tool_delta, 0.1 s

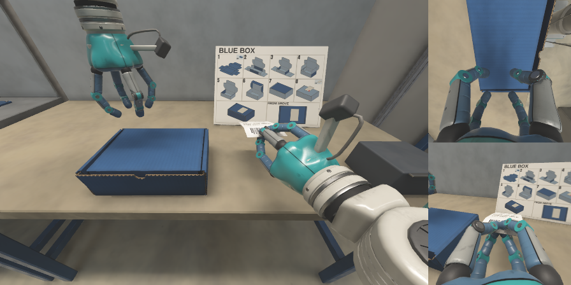R 101 151 234, -25 6 97, 70 70 14, 0, tips 0 -6 122, 7 0 121, 0 5 123, -6 0 122. L -175 119 294, 0 100 1, 71 0 -70, 50, tips 0 32 123, 31 0 123, 0 -32 123, -32 0 123. Base. Head 0 36. Camera 1088, 0 59 81, 100 0 0

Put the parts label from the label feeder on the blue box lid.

R498498501500500500500t500511493i483502489m500469471r524500481 L501500500500500500501t500500500i500500500m500500500r500500500 B500500500
